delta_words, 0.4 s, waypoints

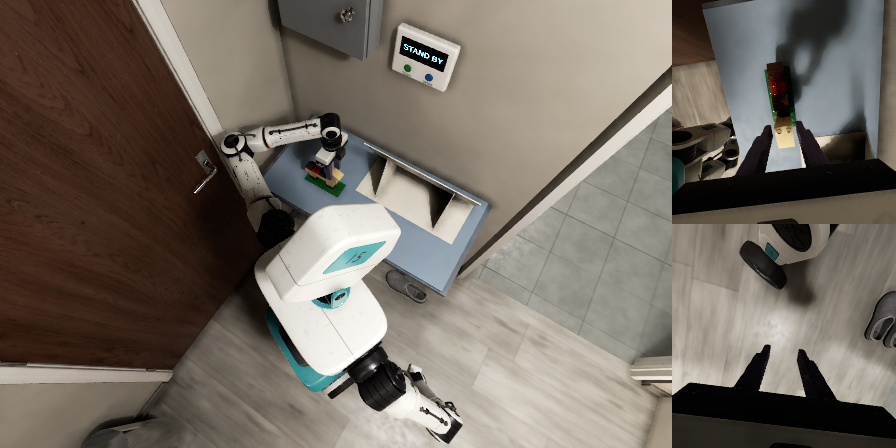R 258 1688 -13, 0 100 0, 42 0 91, 50. L -36 1137 703, 0 100 0, 54 0 84, 44. Base. Camera 2128, -2 92 40, 100 2 0

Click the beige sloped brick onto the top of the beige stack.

R tipaway 0 L up 16 tipaway 0 B500500500
